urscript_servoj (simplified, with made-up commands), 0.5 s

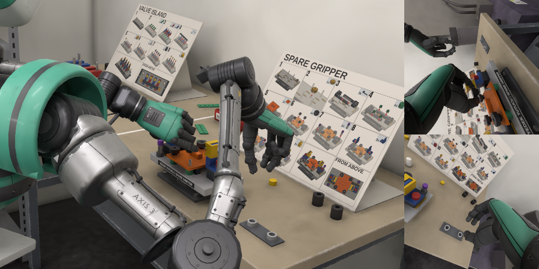R joints -16 58 53 136 55 -101 41, 364 -443 154, 0 0 -100, 87 -50 0, 19, tips 15 30 124, 24 64 125, 6 64 125, -10 40 66, -22 39 59. L joints 91 9 -91 103 40 -38 -13, 446 -249 119, 73 -32 -60, 36 93 -5, 11, tips 15 -28 124, 15 -63 125, 7 -45 64, -10 -43 57, -22 -41 52. Torso joints 227. Base. Camera -583 -725 593, 85 37 -36, 42 -91 6
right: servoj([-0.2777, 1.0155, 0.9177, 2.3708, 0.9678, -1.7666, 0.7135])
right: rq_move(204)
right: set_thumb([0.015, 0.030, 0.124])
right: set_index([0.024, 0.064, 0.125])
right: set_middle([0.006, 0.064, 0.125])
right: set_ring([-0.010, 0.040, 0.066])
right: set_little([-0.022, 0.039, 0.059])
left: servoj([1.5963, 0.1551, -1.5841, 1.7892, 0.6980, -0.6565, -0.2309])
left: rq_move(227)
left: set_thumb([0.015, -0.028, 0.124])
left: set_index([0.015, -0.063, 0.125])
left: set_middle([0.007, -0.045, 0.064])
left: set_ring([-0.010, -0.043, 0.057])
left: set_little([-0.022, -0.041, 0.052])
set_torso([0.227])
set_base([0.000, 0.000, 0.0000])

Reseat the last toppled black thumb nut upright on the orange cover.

right: set_thumb([0.015, 0.029, 0.124])
right: set_ring([-0.010, 0.040, 0.065])
right: set_little([-0.021, 0.039, 0.060])
left: servoj([1.6044, 0.1528, -1.6227, 1.7795, 0.6693, -0.6085, -0.2796])
left: rq_move(255)
left: set_thumb([0.015, -0.034, 0.123])
left: set_index([0.016, -0.058, 0.124])
left: set_middle([0.006, -0.045, 0.064])
left: set_little([-0.021, -0.041, 0.053])
set_base([0.000, 0.000, -0.0003])
